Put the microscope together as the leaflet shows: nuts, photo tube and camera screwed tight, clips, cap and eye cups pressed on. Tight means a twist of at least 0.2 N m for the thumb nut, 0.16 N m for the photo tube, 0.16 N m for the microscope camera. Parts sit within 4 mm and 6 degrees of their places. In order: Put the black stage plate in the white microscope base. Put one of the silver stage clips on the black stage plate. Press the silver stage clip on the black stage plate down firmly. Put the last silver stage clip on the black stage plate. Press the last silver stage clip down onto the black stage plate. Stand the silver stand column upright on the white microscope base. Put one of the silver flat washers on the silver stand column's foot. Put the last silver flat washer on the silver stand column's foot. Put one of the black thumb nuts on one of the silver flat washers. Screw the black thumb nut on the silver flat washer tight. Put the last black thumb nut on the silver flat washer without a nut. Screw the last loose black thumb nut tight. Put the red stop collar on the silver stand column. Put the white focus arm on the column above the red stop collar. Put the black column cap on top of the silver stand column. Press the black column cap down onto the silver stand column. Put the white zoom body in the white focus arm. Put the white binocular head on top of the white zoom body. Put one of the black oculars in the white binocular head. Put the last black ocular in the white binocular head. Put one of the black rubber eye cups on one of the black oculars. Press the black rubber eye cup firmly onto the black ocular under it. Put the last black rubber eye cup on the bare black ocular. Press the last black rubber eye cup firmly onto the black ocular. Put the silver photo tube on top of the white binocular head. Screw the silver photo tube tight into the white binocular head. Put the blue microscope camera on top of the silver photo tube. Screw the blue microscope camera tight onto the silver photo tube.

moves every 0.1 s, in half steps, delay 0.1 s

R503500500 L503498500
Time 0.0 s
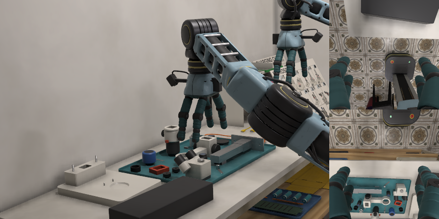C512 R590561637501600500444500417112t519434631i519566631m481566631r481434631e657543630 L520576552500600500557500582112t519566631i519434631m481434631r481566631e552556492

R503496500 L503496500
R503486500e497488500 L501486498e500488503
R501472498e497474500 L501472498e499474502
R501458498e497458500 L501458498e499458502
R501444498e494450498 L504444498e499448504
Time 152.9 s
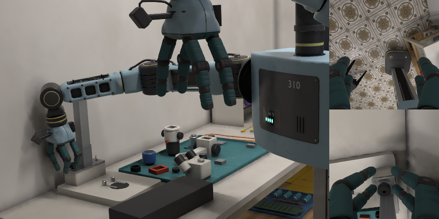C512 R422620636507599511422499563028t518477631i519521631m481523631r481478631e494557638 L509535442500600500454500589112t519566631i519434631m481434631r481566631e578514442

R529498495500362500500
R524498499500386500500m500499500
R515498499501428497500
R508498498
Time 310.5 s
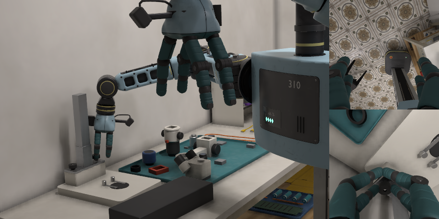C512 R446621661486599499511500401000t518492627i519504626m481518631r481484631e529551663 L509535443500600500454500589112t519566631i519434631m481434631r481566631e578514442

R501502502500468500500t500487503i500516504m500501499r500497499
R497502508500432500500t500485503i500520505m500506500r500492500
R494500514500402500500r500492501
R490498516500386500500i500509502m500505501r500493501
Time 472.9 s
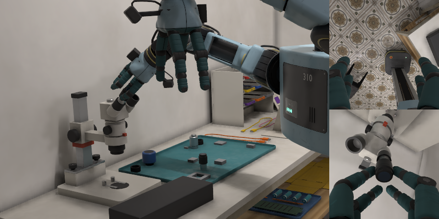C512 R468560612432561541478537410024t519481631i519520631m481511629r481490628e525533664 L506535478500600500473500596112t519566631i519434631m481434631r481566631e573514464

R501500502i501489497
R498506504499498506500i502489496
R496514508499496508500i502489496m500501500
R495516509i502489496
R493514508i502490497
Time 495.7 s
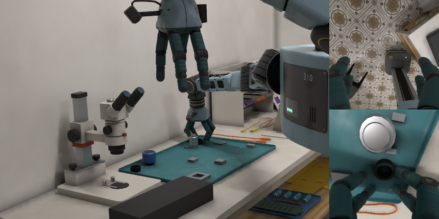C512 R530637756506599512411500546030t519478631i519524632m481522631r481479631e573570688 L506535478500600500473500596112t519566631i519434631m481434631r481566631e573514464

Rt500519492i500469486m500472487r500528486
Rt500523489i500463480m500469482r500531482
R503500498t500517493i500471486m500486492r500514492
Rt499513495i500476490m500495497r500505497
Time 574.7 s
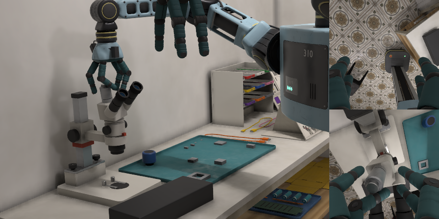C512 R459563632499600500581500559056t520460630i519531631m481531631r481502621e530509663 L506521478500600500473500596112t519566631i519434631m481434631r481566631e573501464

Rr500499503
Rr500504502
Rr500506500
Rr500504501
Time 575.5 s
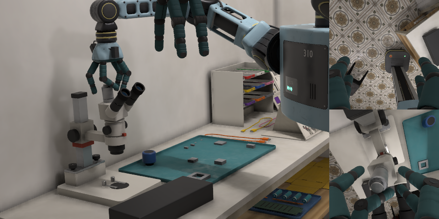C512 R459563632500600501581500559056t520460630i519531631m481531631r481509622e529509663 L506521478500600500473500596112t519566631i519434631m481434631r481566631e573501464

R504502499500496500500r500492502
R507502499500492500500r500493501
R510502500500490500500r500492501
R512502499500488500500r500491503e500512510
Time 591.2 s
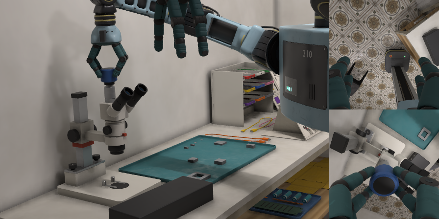C512 R459551632499600502600501491029t519478630i519522630m481522630r481477631e525519664 L506521478500600500473500596112t519566631i519434631m481434631r481566631e573501464

R503502500
hold
hold
R503502500500524500500
R503500500500550500500i500486496m500487496r500515495
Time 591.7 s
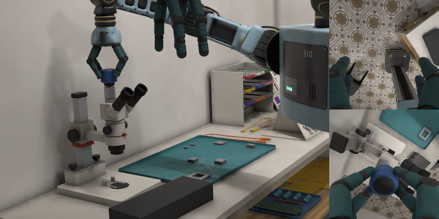C512 R459552632499600502600501490029t519478630i519522630m481522630r481477631e525519664 L506521478500600500473500596112t519566631i519434631m481434631r481566631e573501464

R504500499502588499500e498494494
R504502499502616499500
R503502498500634500500
R502502499500642500500e498494494
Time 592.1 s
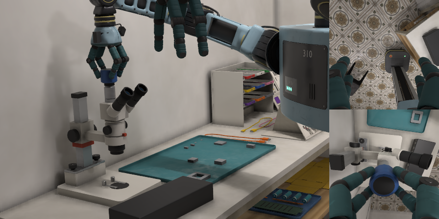C512 R459552632500600502582501443029t519477630i519522630m481522630r481477630e525518664 L506521478500600500473500596112t519566631i519434631m481434631r481566631e573501464

R503502500500646500500
R503502500500646500500
R504502499499646498500e499494496
R503502498499646498500
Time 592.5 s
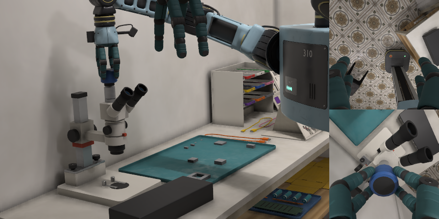C512 R459552632501600501514501401029t519477630i519522630m481522630r481477630e525518663 L506521478500600500473500596112t519566631i519434631m481434631r481566631e573501464

R503500498499646498500
R502500499500646500500e500494497
R503500500500646500500
R504502499500646500500
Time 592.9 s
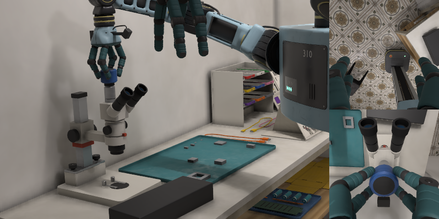C512 R458552632501600499436501423029t519477630i519522630m481522630r481477630e526517663 L506521479500600500473500596112t519566631i519434631m481434631r481566631e573501464

R504500499499646498500e502494499
R503500498499646498500
R503502500500646500500
R503502500500644500500e504492499
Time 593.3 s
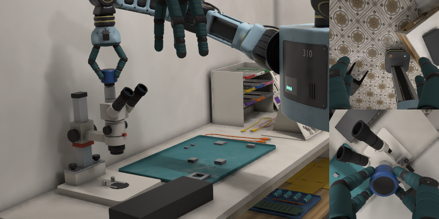C512 R458552632501600498400501497029t519477630i519522630m481522630r481477630e526516663 L506521478500600500473500596112t519566631i519434631m481434631r481566631e573501464

R504502499500644500500
R504500499498644501500
R504502499500646500500
R504500499500646500500e504492499
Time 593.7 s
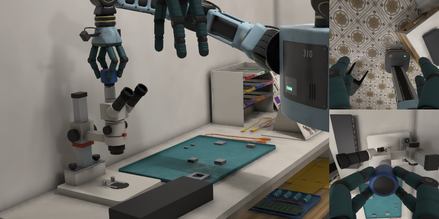C512 R459552633499600498430500572029t519478630i519522630m481522630r481477630e527515664 L506521478500600500473500596112t519566631i519434631m481434631r481566631e573501464

R504500499500644500500
R504500499500644500500
R504500499500644500500e502490496
R503500498500638500500
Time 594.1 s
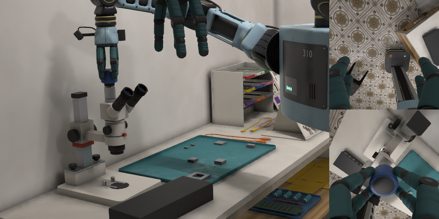C512 R459552633498600500507500600029t519477630i519522630m481522630r481477630e528514664 L506521478500600500473500596112t519566631i519434631m481434631r481566631e573501464

R503500498500600500500
hold
hold
hold
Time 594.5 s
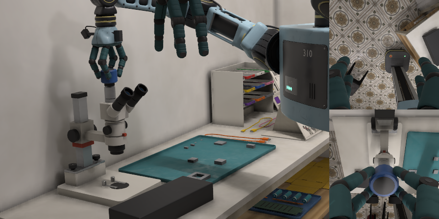C512 R459552632499600500557500582029t519478630i519522630m481522630r481477630e528513663 L506521478500600500473500596112t519566631i519434631m481434631r481566631e573501464

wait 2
Rt500504499i500493498m500493498r500508498
Rt500501500i500500499m500501500r500501500
Rt500498500i500502500m500502500r500498500
Rt500496500i500504500m500504500r500496500
Rt500492500i500507500m500507500r500492500
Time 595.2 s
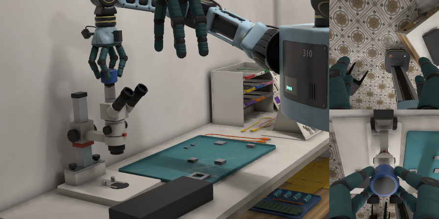C512 R459552632499600500558500582033t519476630i519525630m481524630r481476631e528513663 L506521478500600500473500596112t519566631i519434631m481434631r481566631e573501464

R503500500t500491500i500508500m500508500r500492500
Rt500495501m500505501r500495501
Ri500503501
R504498499500492500500
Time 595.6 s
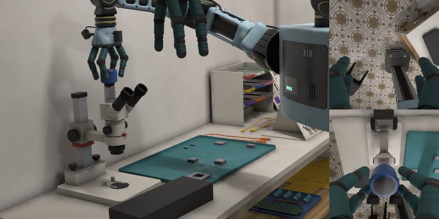C512 R459552632499600500557500582048t519468631i519532630m481531631r481468631e528513663 L506521478500600500473500596112t519566631i519434631m481434631r481566631e573501464

R503496500500478500500
R503496500500446500500
R503496500500404500500e496500495
R503498500500372500500
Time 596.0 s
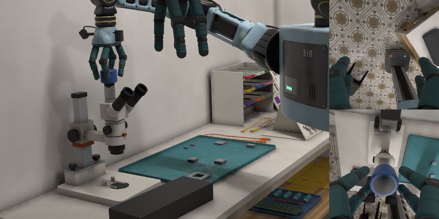C512 R459552633499600500541500591049t519468631i519533631m481532631r481468631e528513663 L506521478500600500473500596112t519566631i519434631m481434631r481566631e573501464

R503498500500354500500
R503498500500350500500
R503498500500348500500e496506498
R503498500500348500500
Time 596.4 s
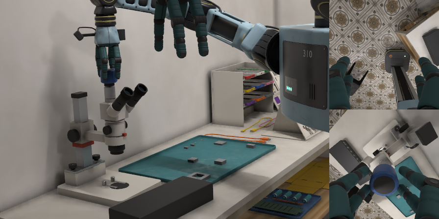C512 R459552633499600499461500592049t519468631i519533631m481532631r481468631e527514664 L506521478500600500473500596112t519566631i519434631m481434631r481566631e573501464

R504500499500346500500
R503500498500346500500e493504495
R503500498500346500500
R503498498500346500500
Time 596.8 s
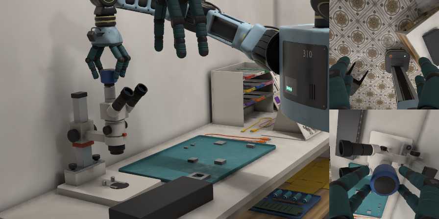C512 R459552633500600499404500528049t519468631i519533631m481532631r481468631e527516664 L506521478500600500473500596112t519566631i519434631m481434631r481566631e573501464

R503498498500348500500e493504495
R503498500500348500500
R503498500500348500500
R503498500500346500500e493504495
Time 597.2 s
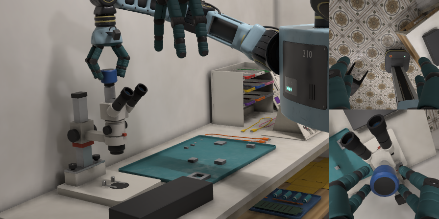C512 R459552632501600499417500444049t519468631i519533631m481532631r481468631e527516664 L506521478500600500473500596112t519566631i519434631m481434631r481566631e573501464

R503500500500346500500
R502500499500346500500
R502500499500346500500e498502497
R502498499501348502500
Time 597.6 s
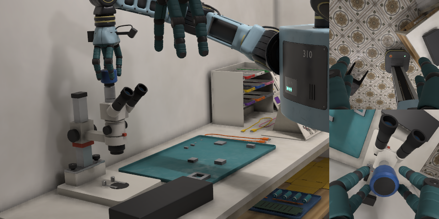C512 R459552632501600500491500400049t519468631i519533631m481532631r481468631e526518664 L506521478500600500473500596112t519566631i519434631m481434631r481566631e573501464

R503498500501348502500
R504498499501348502500
R504498499500346500500e496504498
R504498499500346500500
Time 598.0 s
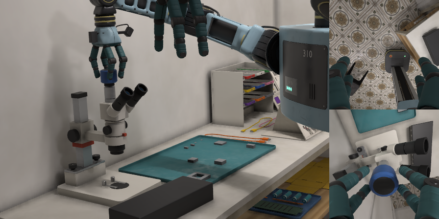C512 R459552632500600501571500430049t519468631i519533631m481532631r481468631e526518664 L506521478500600500473500596112t519566631i519434631m481434631r481566631e573501464

R502498499500346500500
R502498499500374500500
R502500499500420500500
hold
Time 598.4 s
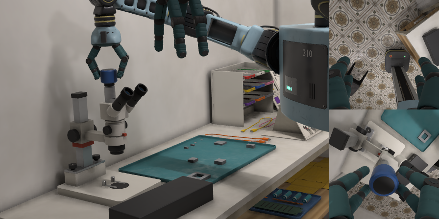C512 R459552632500600501600500504049t519468631i519533631m481532631r481468631e525519664 L506521478500600500473500596112t519566631i519434631m481434631r481566631e573501464

R504498499
hold
hold
R503498500501502502500t500505500i500495500m500495500r500506500
R501498502501504502500e503492498
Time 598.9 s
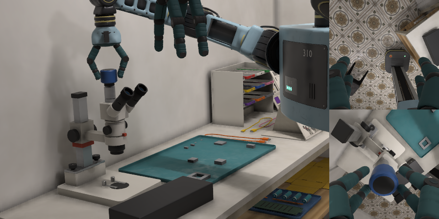C512 R459552632500600501599500513049t519468631i519533631m481532631r481468631e525520664 L506521478500600500473500596112t519566631i519434631m481434631r481566631e573501464

R501498502500508500500t500505500i500494500m500495500
R503498500500512500500t500505500i500494500m500495500r500505500
R503498500500522500500t500504499i500494499m500494499r500506499
R503498500500536500500t500510497i500485495m500484495r500516495
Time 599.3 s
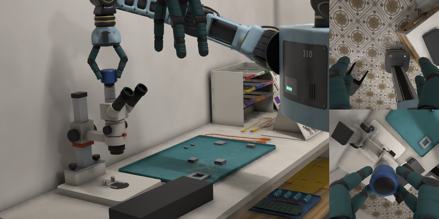C512 R459552632500600501600500510037t519474631i519527631m481526631r481474632e525519664 L506521478500600500473500596112t519566631i519434631m481434631r481566631e573501464

R503498500500572500500t500501500i500499500m500498500r500502500
R503498500500610500500
R503498500501638502500t499500501e499494496
R504500499500648500500
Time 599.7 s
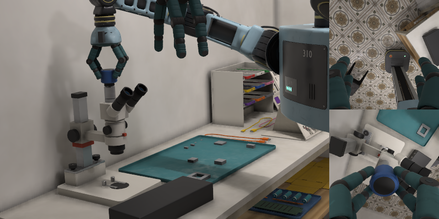C512 R459552632500600501597500474032t519476631i519524631m481525631r481476631e525519664 L506521478500600500473500596112t519566631i519434631m481434631r481566631e573501464

R504500499500652500500r500501499
R503500500500652500500i500499500m500497499e499492496
R503500500500652500500
R503500500500652500500r500502499
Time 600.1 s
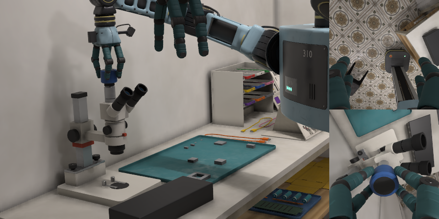C512 R459552632501600501543500410032t518476632i519524631m481525632r481476631e526518664 L506521478500600500473500596112t519566631i519434631m481434631r481566631e573501464

R504500499500652500500m500496500e502490496
R503500500500652500500m500496499
R503498500500652500500t500501499i500498499r500502500
R503500500500652500500m500495499
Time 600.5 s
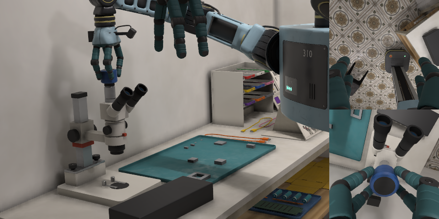C512 R459552632501600500458501409032t518476632i519524631m481525631r481476631e526517664 L506521478500600500473500596112t519566631i519434631m481434631r481566631e573501464

R503500500500654500500e500494497
R503500500500654500500t500502500m500495499
R503500500500652500500i500498500
R503500500500652500500m500495499e503492498
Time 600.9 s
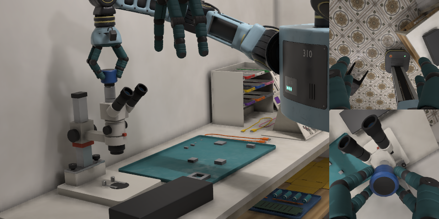C512 R459552632501600499403501475032t518476631i519524631m481525631r481476631e526516664 L506521478500600500473500596112t519566631i519434631m481434631r481566631e573501464

R503500500501652502500
R503500500501652502500
R503500500500652500500m500495499
R503500500500652500500m500494499r500503500e503492498
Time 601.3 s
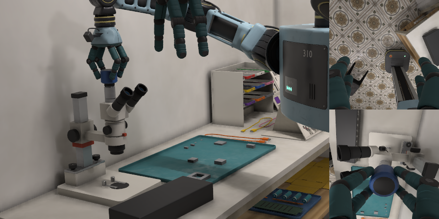C512 R459552633500600499419501558032t518476631i519524631m481524631r481476631e527515664 L506521478500600500473500596112t519566631i519434631m481434631r481566631e573501464

R503500500500652500500
R503500500501652502500t500503499
R504500499501654502500e502490496
R503502500500646500500
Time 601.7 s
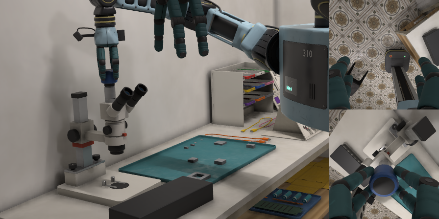C512 R459552633499600499493501600032t518476631i519524631m481524631r481476631e527514664 L506521478500600500473500596112t519566631i519434631m481434631r481566631e573501464

R503500500500604500500
R503500500500556500500
hold
hold
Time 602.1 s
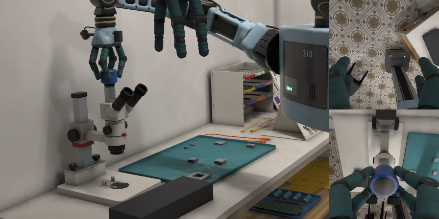C512 R459552633499600500555501583032t519476631i519524631m481524631r481476631e528513663 L506521478500600500473500596112t519566631i519434631m481434631r481566631e573501464

Rm500494498r500504499
hold
Rt500494500i500507500m500504499r500494499
Rt500492500i500509500m500506499r500492499
Rt500491499i500510499m500507499r500492499
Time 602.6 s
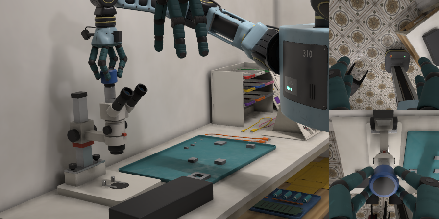C512 R459552633499600500557501582037t519473631i519526631m481525631r481474631e528513663 L506521478500600500473500596112t519566631i519434631m481434631r481566631e573501464

Rt500496500i500505500m500506500r500495500
Ri500501500
Rm500502501
R504496499500492500500
R504494499500478500500
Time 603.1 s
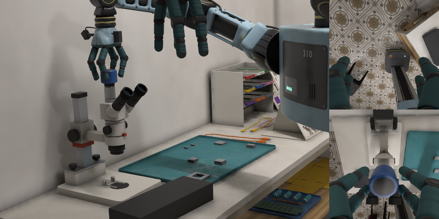C512 R459552633499600500557501582049t519468631i519532631m481532631r481468631e528513663 L506521478500600500473500596112t519566631i519434631m481434631r481566631e573501464

R503494500502446499500
R503494500502406499500e495498494
R502496499500372500500
R503496498500356500500
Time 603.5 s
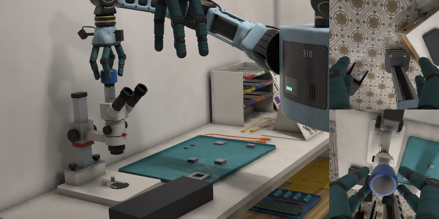C512 R459552633500600500534500594048t519468631i519532631m481532631r481468631e528513663 L506521478500600500473500596112t519566631i519434631m481434631r481566631e573501464

R503498498500350500500e496506498
R503498500500348500500
R503498500500346500500
R503500500500346500500e496506498
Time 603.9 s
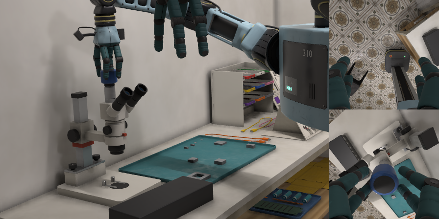C512 R459551633500600500452500588048t519468631i519532631m481532631r481468631e527514663 L506521478500600500473500596112t519566631i519434631m481434631r481566631e573501464

R504500499498346501500
R504500499500348500500
R504498499500348500500
R503498500500348500500e493504495
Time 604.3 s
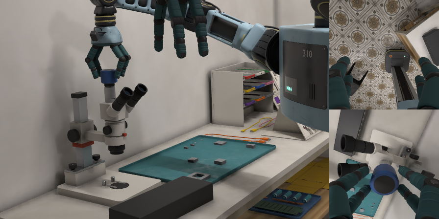C512 R459552633500600499402500518048t519468631i519532631m481532631r481468631e527516664 L506521478500600500473500596112t519566631i519434631m481434631r481566631e573501464

R502498499500348500500
R502498499500348500500
R502498499500346500500e493502495
R503498500500346500500
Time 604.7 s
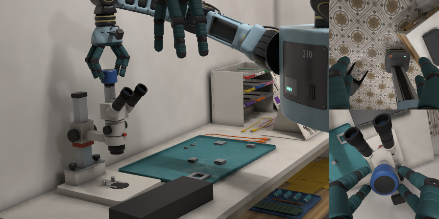C512 R459552632500600499423500436048t519468631i519532631m481532631r481468631e526517664 L506521478500600500473500596112t519566631i519434631m481434631r481566631e573501464

R503500500500348500500
R504500499500348500500e495504497
R504500499500348500500
R504498499501346502500
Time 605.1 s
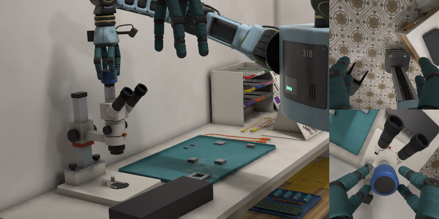C512 R459552632501600499501499400048t519468631i519532631m481532631r481468631e526518664 L506521478500600500473500596112t519566631i519434631m481434631r481566631e573501464

R504498499501346502500e498500497
R503498500501348502500
R502498499500348500500
R503498498500348500500
